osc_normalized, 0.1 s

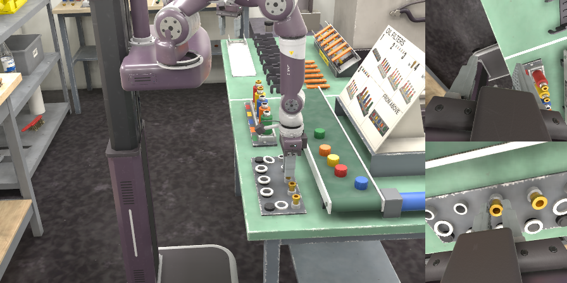R 362 -281 908, -1 0 -100, -2 -100 0, 21. L 245 476 1110, 0 1 -100, 84 -54 0, 57. Base. Camera 118 -1517 1683, 2 88 -47, 100 -4 -4

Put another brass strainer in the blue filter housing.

[0.000, -0.002, 0.029, 0.000, 0.000, 0.000, 1.00, 0.000, 0.000, 0.000, 0.000, 0.000, 0.000, -0.21, 0.000, 0.000, 0.000]
